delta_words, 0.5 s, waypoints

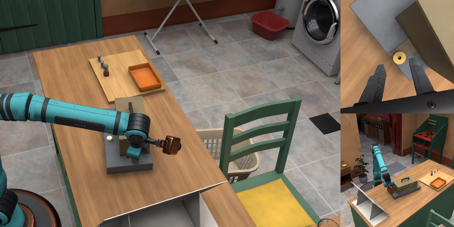R -73 1207 1061, -5 97 25, 22 -24 95, 39. Base. Camera 1312, 4 67 74, 100 -5 0

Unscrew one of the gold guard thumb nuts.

R left 1 down 24 away 10 tipaway 0 close 3 B500500500
